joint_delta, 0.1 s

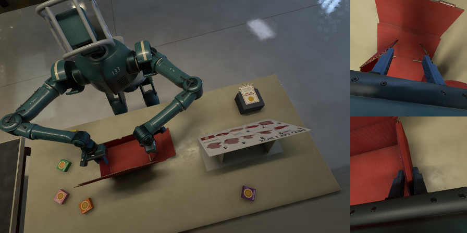R joints 102 43 -109 115 -112 67 -106, 492 -144 46, 44 5 -90, 8 -100 -1, 18. L joints 99 37 -96 99 -83 89 -23, 464 146 82, 0 1 -100, 100 8 0, 61. Torso joints 300. Base. Camera 691 303 962, -38 -1 -93, 20 97 -10

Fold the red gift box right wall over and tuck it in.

R492499494490501496491491 L499498500497500498499501 B500500500
